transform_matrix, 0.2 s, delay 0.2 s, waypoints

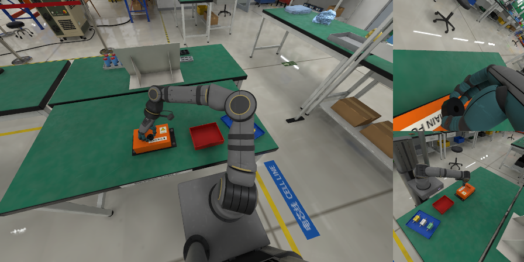R 392 270 100, 1 0 -100, -47 88 -1, 24, tips 11 21 104, 18 56 105, 3 58 105. Base. Head -14 54. Camera 11 141 623, 57 -14 -81, -24 -97 0
matrix: -0.880 -0.474 0.009 0.392 -0.474 0.880 -0.002 0.270 -0.007 -0.006 -1.000 0.100; gripper: 0.024; thumb: 0.011 0.021 0.104; index: 0.018 0.056 0.105; middle: 0.003 0.058 0.105
base: 0.000 0.000 0.000
head: -0.245 0.949

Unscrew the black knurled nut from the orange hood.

matrix: -0.955 -0.298 0.001 0.322 -0.298 0.955 -0.001 0.277 0.000 -0.001 -1.000 0.050; gripper: 0.009; thumb: 0.015 0.046 0.095; index: 0.017 0.040 0.099; middle: 0.004 0.049 0.102
base: 0.000 0.001 0.001
head: -0.244 0.948
